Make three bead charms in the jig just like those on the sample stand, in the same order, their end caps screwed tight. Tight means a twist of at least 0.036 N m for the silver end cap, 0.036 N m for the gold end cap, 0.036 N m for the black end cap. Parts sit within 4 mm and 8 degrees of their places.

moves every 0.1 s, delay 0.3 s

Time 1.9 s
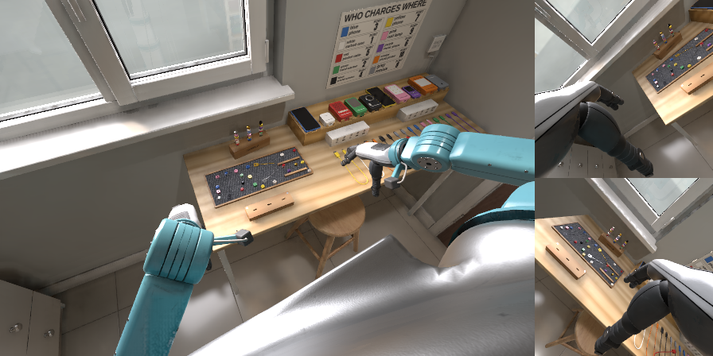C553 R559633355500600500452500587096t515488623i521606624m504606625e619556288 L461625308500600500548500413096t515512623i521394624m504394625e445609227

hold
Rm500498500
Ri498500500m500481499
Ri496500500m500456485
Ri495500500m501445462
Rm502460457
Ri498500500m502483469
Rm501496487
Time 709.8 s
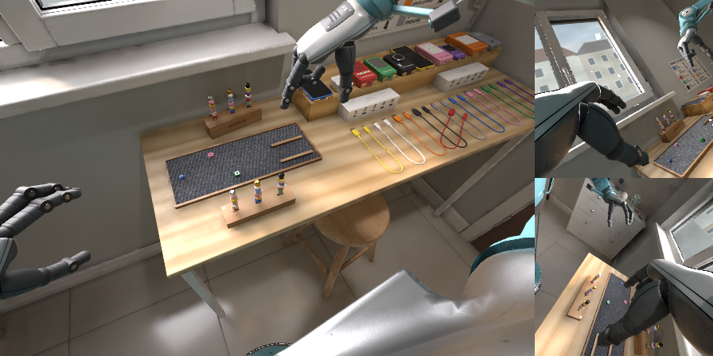C553 R518565342499600500402499482064t515493624i515599626m507544574e604527316 L432581289530559575501578438087t515504625i521402626m504403626e392577171

L500500500
hold
hold
hold
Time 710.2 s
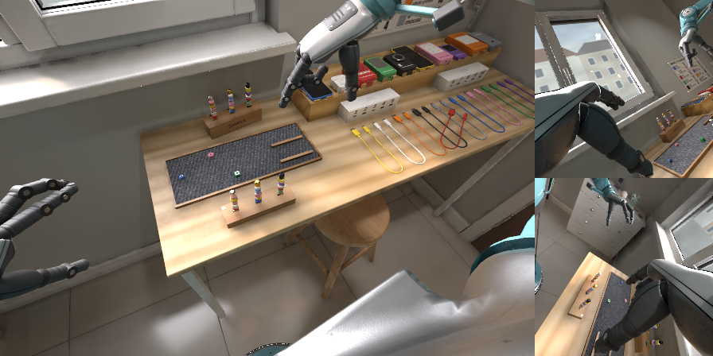C553 R519565342500600500402500482072t515488623i515605624m507544574e604527316 L432581289530559575501579438096t515512623i521396625m504394625e392576171

hold
hold
hold
hold
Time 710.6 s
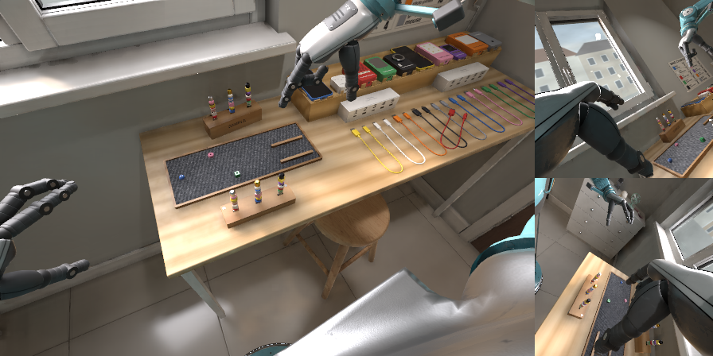C553 R519565342500600500402500482072t515488623i515605624m507544574e604527316 L432581289530559575501579438096t515512623i521394624m504394625e392576171

hold
hold
hold
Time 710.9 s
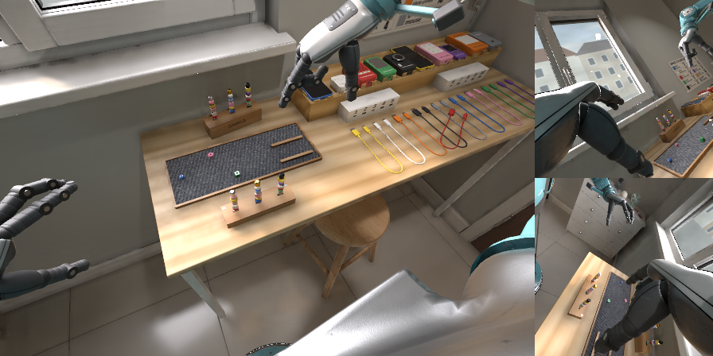C553 R519565342500600500402500482072t515488623i515605624m507544574e604527316 L432581289530559575501579438096t515512623i521394624m504394625e392576171

hold
hold
hold
hold
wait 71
done
